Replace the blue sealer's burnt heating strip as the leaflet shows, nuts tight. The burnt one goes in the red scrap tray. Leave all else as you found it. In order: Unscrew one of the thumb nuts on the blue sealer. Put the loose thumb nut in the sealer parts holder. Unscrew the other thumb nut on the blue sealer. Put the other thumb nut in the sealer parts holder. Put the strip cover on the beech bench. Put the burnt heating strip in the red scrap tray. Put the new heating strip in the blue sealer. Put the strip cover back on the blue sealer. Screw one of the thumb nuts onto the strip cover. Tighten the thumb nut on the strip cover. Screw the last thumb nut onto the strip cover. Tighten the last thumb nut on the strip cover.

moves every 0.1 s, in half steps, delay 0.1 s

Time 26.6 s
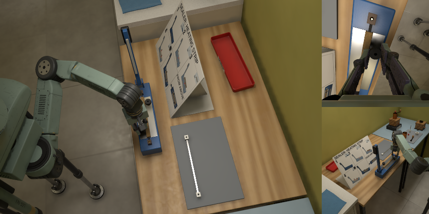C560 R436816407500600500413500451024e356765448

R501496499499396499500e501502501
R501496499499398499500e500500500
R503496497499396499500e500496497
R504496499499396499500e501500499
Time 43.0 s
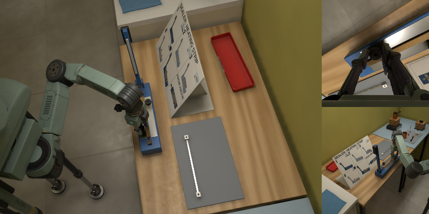C560 R436816407500600500534500594026e361777452

hold
hold
hold
hold
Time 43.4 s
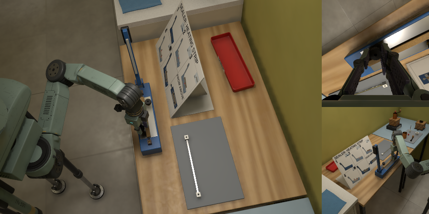C560 R436816407500600500535500594024e361777452

hold
R501496501
R501494501500498500500
R501494501501484499500
R501494501501464499500
R501492501500442500500
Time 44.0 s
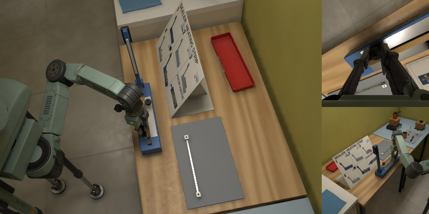C560 R436816407500600500530500595024e361776452

R501492501500426500500e485460490
R501492501501412499500
R501492501501400499500
R500492500500396500500
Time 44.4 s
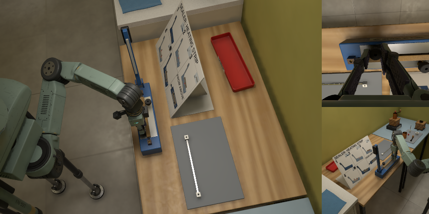C560 R436816407500600500480500598024e358770450

R500492500500396500500e494478491
R500492500500396500500e499490496
R500492500500398500500e501498499
R500492500500396500500e500492497
